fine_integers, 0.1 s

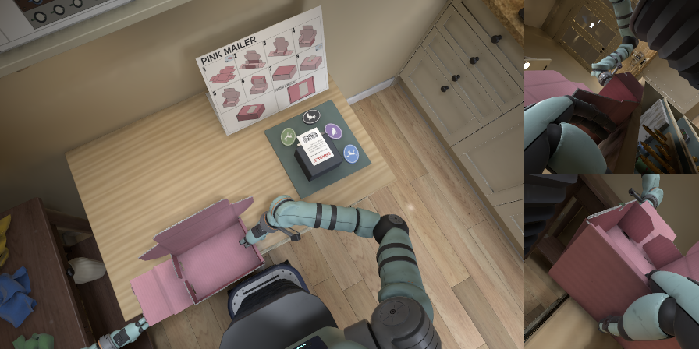R 342 -63 884, -1 8 -100, -4 100 8, 5, tips 13 43 103, 18 60 104, 4 61 105. L 267 318 888, 12 -58 -80, -17 79 -60, 61, tips 13 -2 105, 18 -76 106, 3 -76 105. Base. Camera 262 -54 1940, 24 -12 -96, -45 -89 0
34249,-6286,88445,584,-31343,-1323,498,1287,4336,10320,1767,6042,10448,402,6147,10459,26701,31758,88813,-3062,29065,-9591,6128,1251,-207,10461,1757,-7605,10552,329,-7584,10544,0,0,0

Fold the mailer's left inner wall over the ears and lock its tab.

34171,-6148,87682,625,-31348,-1115,0,1486,5586,9786,1758,5431,10343,403,5905,10427,27662,30986,90571,-2539,29210,-9524,6174,1274,-133,10437,1734,-7657,10550,282,-7684,10536,-2,5,1
